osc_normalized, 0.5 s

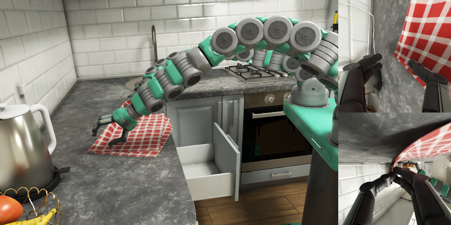R 907 -97 919, 33 88 -34, -93 36 2, 0, tips 0 -6 145, 12 5 147, -12 2 146. L 940 242 908, 79 -1 -62, -60 -24 -76, 57, tips 0 38 145, 12 -35 147, -12 -35 147. Camera 598 1085 1324, 11 -93 -36, -99 -9 -6

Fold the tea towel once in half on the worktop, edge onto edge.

[0.000, 0.000, 0.000, 0.000, 0.000, 0.000, 1.00, 0.000, 0.000, 0.000, 0.000, 0.000, 0.000, 0.000, 0.000, 0.000, -0.023, 0.010, 0.024, 0.000, 0.000, 0.000, 0.05, 0.000, 0.000, 0.000, 0.000, 0.000, 0.000, 0.000, -0.007, 0.000]
